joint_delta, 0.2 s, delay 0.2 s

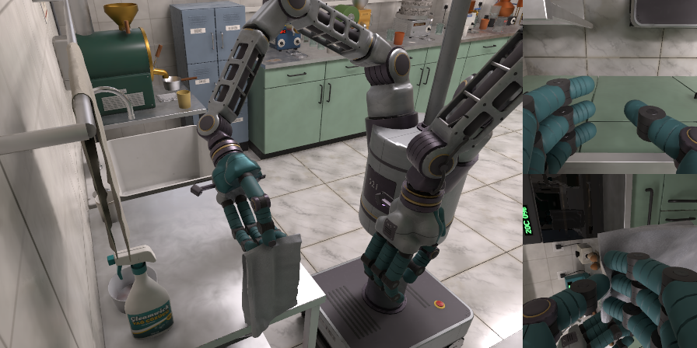R joints -8 56 2 86 61 51 52, 746 261 1120, -2 90 -43, 0 -43 -90, 0, tips 0 -15 232, 37 5 232, 0 14 236, -37 2 232. L joints 47 19 25 131 -52 35 21, 449 404 991, 0 0 -100, -100 0 0, 39, tips 0 35 232, 37 -33 235, 0 -33 235, -37 -32 234. Torso joints 177. Camera 1034 857 1695, -36 -78 -52, -91 42 0

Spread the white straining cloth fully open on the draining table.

R495559521477525457467499t500510496i500500500m500488496r500500500 L500500500500501500499501t500500499i500500500m500500500r500499500
